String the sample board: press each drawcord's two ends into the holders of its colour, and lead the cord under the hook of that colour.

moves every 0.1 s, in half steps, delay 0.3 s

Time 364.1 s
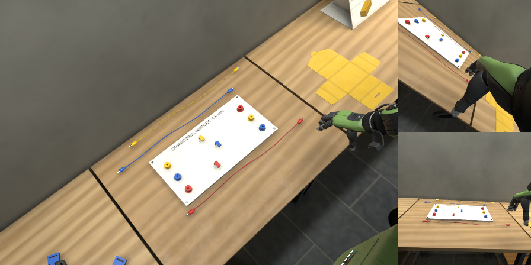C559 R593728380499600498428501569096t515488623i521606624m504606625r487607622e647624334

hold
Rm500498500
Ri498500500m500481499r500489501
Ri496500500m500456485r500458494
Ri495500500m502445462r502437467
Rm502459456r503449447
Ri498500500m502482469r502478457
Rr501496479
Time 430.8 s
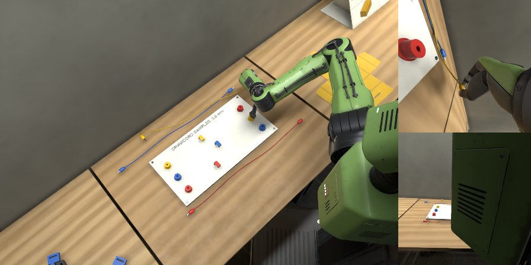C559 R535757466538566565425480563004t514532624i516556626m506545564r490542558e600701441

R502456499e498456501
R502448499e498452501
R500442500e496452501
R500448500e498454501
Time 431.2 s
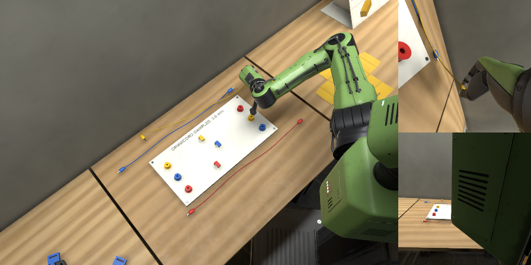C559 R535749466538566565425480563004t514532624i516556626m506545564r490542558e600693441

R502452499e498454501
R503454501e498454501
R503450501e498454501
R503452501e498454501
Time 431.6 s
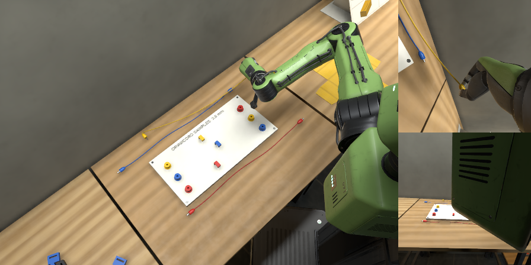C559 R535738465538565566426479564004t514532624i516556626m506545564r490542558e600683441

R502454499e500454500
R503456501e500456500
R501454502e500454500
R501452502e498454501
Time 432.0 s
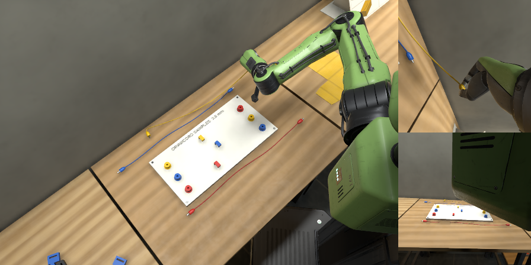C559 R535728465538565566426479564004t514532624i516556626m506545564r490542558e600673441

R502452499e498454501
R502454499e500454500
R502454499e500454500
R503452501e498454501
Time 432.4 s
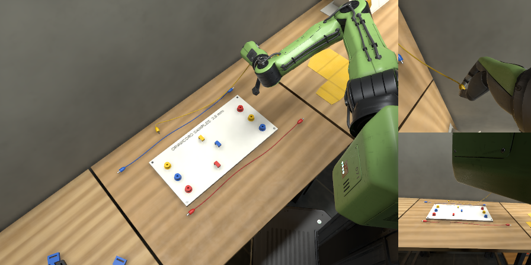C559 R535719466538565566426479564004t514532624i516556626m506545564r490542558e600665441

R501456502e500456500
R500466500e502456499
R502478499e502470499
R502488499
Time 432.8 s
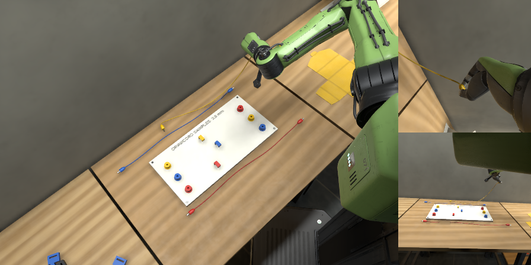C559 R535709466538565566426479564004t514532624i516556626m506545564r490542558e600655441

hold
Rt502507498m500500501
hold
hold
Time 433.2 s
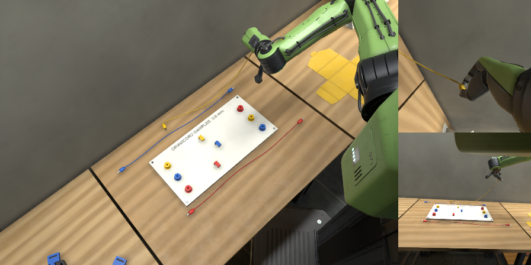C559 R535705466538566565425480563004t514532624i516556626m506545564r490542558e600649441

hold
R500500500
hold
hold
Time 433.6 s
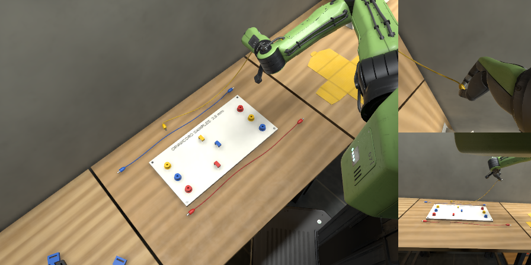C559 R535705466538566565425480563003t515532624i516556626m506545565r490542558e600649441

R493508498496496501500
R489518498493494505500
R485524499490492508500
R483528500489492511500
R480530499487492511500
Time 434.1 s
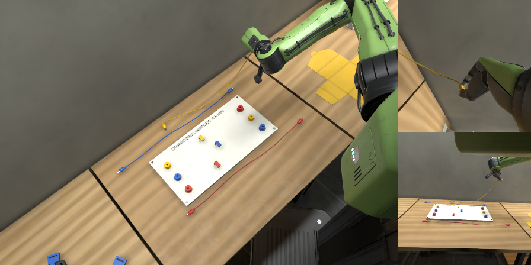C559 R534706466537566565425480563003t515532624i516556626m506545565r490542558e600650441

R480534497485490512500
R479536495483490513500
R480538493482490513500t501508498
R479540489480490514500t500507499
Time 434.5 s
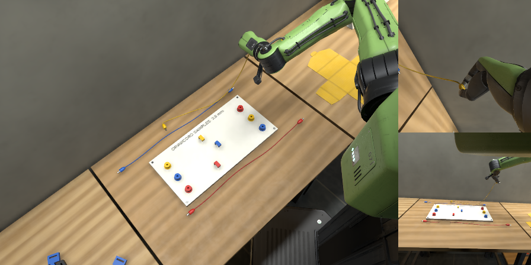C559 R531712466528574561423480560003t515532624i516556626m506545565r490542558e601650440

R479540489478488515500t500508498i501492497
R480538486478488515500t501510498i502490497m500500499r500500499
R481538484476490516500t502512496i502489496
R485538482474490516500t502510497i502491497m500500498r500501498
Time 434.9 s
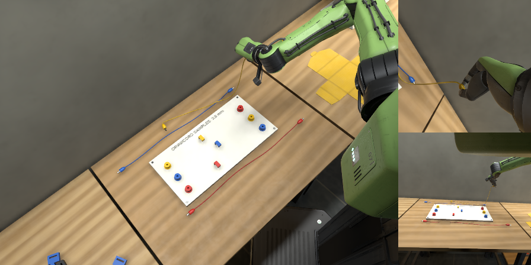C559 R526721464516584552420480557003t515532624i516556626m506545565r490542558e603653440

R486536480474490516500t502508498i501492498
R486534480472490517500t501509498i501491497
R488534479472490515500t501508498i501492497
R493532475472488515500i501493497m500500501r500499501
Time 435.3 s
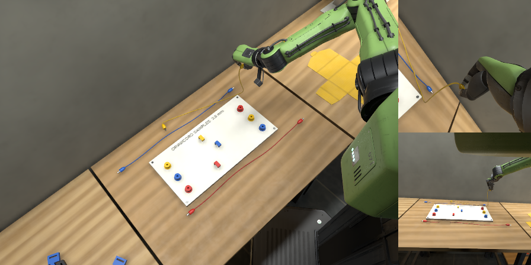C559 R521731460500594535418481553003t514533624i517556626m506545564r490543556e605654439

R496528472470490516500t501507498i501494498
R497524471469492514500t501509498i501492498
R501522470469492514500t501507498i501494498
R504518471469492514500i501493498m500500501r500500501
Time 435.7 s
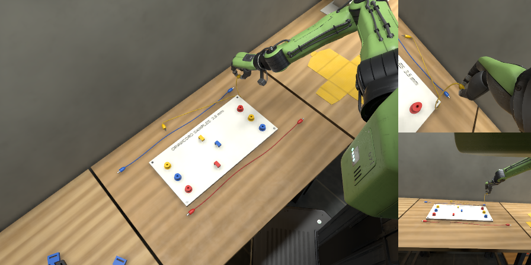C559 R519739454487598513416482551003t514532624i516556626m507545563r490543556e607656437

R506516472470492511500
R510512470470492511500
R512510470468492512500
R515506471470492511500
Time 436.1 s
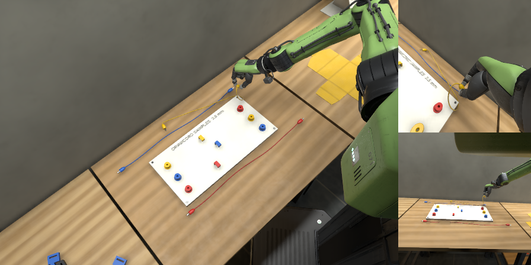C559 R519743447477597489414485550003t514533624i517557626m507545564r490542557e610658436

R517502472471492509500
R517500472471494509500
R518498474473494508500
R521496477473494508500
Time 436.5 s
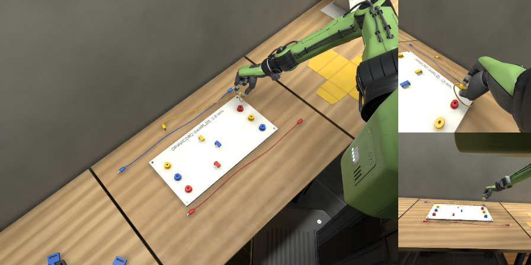C559 R521745441471590469413489548003t514533624i517557626m507545565r490542558e611659435

R522494479474494506500
R522494479476494505500
R520492479479494506500
R520492484481496505500i501492497
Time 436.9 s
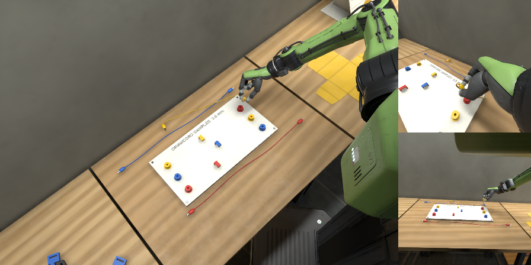C559 R525745435468580449411493545003t514533624i517557626m507545565r490542558e614660434

R518492487482496503500
R517492489484496504500
R514492491488498502500
R509496495492498501500
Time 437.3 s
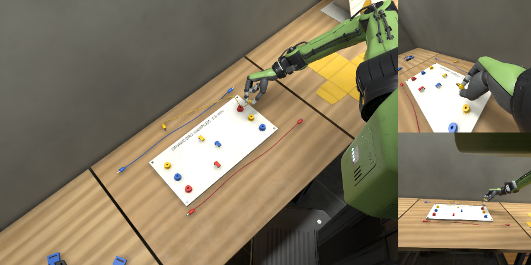C559 R530744430467568434409497542003t514532624i517556626m507545565r490542558e616661433

R503498497
hold
hold
hold
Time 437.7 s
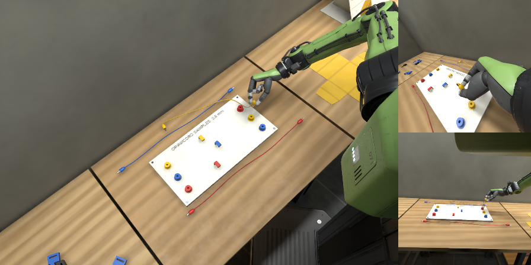C559 R532742429467562428409499541003t514532624i517556626m507545565r490542558e616662432

hold
R500500500
hold
hold
R499504503502506499500
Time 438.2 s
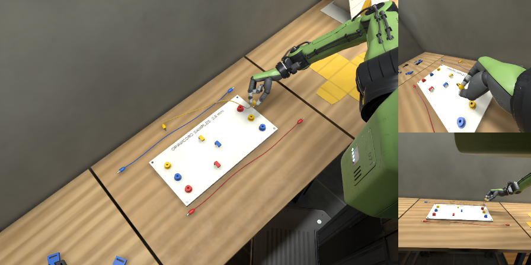C559 R532742429468561428409499540003t514532624i517556626m507545565r490542558e616662433

R498510505502510499500
R499516503500512500500
R500522500500512500500
R502526499500514500500
R502530499500516500500
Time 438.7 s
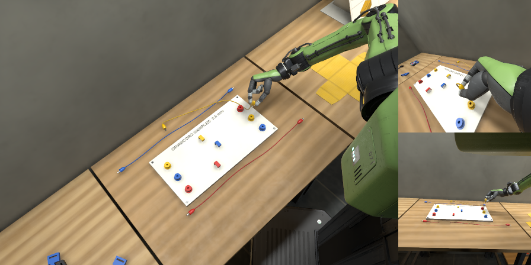C559 R532744429463562431411499546003t514532624i517556626m507545565r490542558e618664431

R502532499500516500500
R502532499500516500500
R500532500500516500500
R500532500500514500500
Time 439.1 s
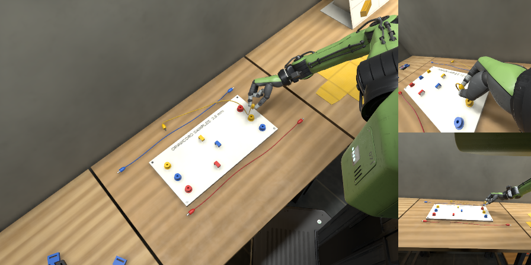C559 R532750430456562435416499555003t514532624i517556626m507545565r490542558e620669427

R499528498500512500500
R501524497499510498500
R500518500499508498500
R500512500
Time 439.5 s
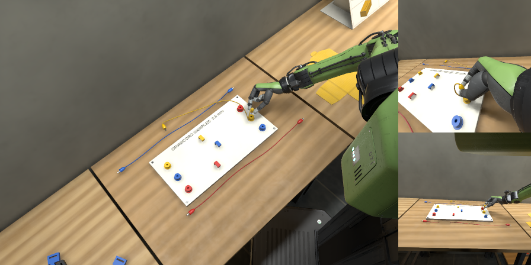C559 R532756430449562440423499564003t514532624i517556626m507545565r490542558e622676421

hold
hold
hold
hold
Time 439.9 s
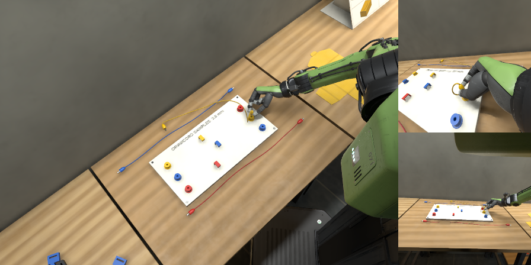C559 R533760430447562442426500568003t514532624i517556626m507545565r490542558e623680418

R500502500
R500504500500502500500
R501504497
R501504497500502500500
R502506499
R500506500500502500500
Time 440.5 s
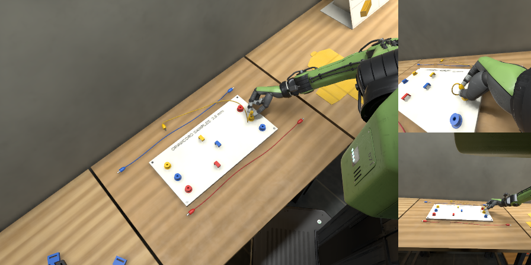C559 R533761430446562443427500568003t514532624i517556626m507545565r490542558e623681418

R500504500500502500500
R500504500
hold
hold
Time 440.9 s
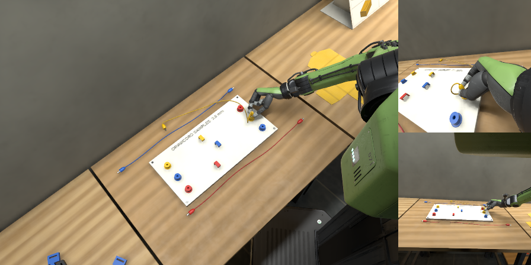C559 R533762429446562443428500569003t515532624i517556625m507545565r490542558e623682417

Rt500509498i501491498
Rt500511497i501490497m500500499r500500499
Rt501513496i502487495
R499502498500502500500t501514496i502486495m500500498
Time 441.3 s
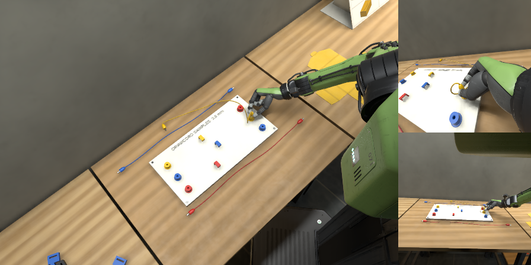C559 R533762430445562444428499569003t515532624i517556625m507545565r490542558e623682416

R499504498t501516495i502485494r500501499
Rt501514496i502487495
R500504500t501515495i503485494
R500504500500502500500
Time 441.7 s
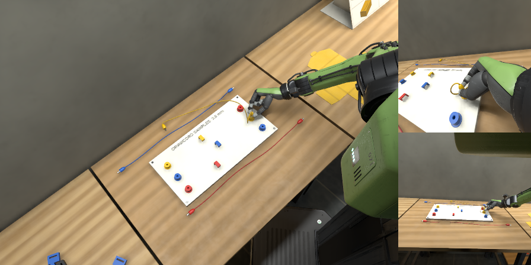C559 R533762429445562444428500570003t515532624i516555626m507545564r490542557e623683416

R500504500
hold
hold
R500504500502502499500t501518494i502483493
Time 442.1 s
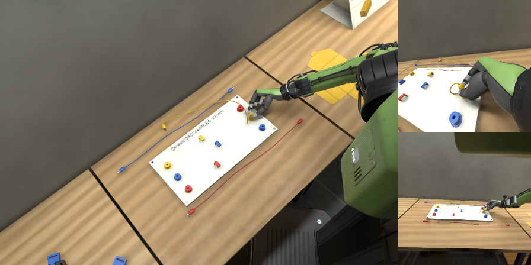C559 R533763429444562444429500570003t515532624i517555626m507545563r490543556e623683416

Rt502525491i503476489
R499506498500502500500t502526490i504476488
Ri504476488
R500506500500502500500
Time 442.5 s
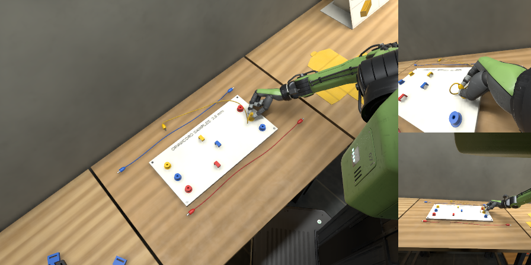C559 R533763430444562445429500571002t515532624i517555626m507545563r490543556e623683415

R502508499
hold
hold
R500506500502502499500t501529488i505473486
